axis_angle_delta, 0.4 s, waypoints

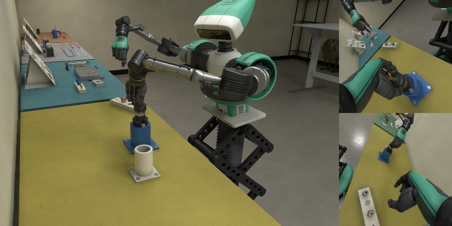R 429 -342 1122, 1 0 -100, 43 90 1, 25, tips 16 19 124, 15 74 126, 6 44 74, -10 41 66, -21 39 60. L 489 71 1044, 0 0 -100, 25 97 0, 44, tips 15 -18 124, 22 -76 125, 4 -77 125, -12 -71 122, -27 -73 110. Base. Camera 851 1094 1443, -40 -84 -37, -91 42 2

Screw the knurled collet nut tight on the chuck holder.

right position: 0.1 0.0 0.0; rotation: 0.65 0.75 0.10 0.1; gripper: 2.4; thumb: 0.0 0.1 0.0; index: 0.0 -0.1 0.0; middle: 0.0 0.0 0.0; ring: 0.0 0.0 0.0; little: 0.0 0.1 0.0
left position: 0.3 0.0 0.0; rotation: -0.01 0.00 -1.00 49.9; gripper: 2.9; thumb: -0.2 -1.1 -0.2; index: -0.1 0.7 -0.1; middle: 0.0 0.4 -0.1; ring: 0.0 0.0 0.0; little: 0.0 0.0 0.0
base: 0.0 0.0 0.0
